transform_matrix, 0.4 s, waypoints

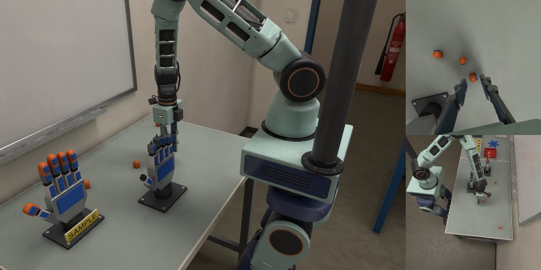R 440 -17 60, -1 0 -100, 3 -100 0, 38. Base. Camera -124 759 644, 42 -77 -48, -87 -49 1
matrix: 1.000 0.028 -0.009 0.440 0.028 -1.000 0.000 -0.017 -0.009 -0.001 -1.000 0.060; gripper: 0.038
base: 0.000 0.000 0.000

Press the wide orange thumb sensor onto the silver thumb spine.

matrix: 0.999 0.039 -0.001 0.440 0.039 -0.999 0.000 -0.016 -0.001 0.000 -1.000 0.037
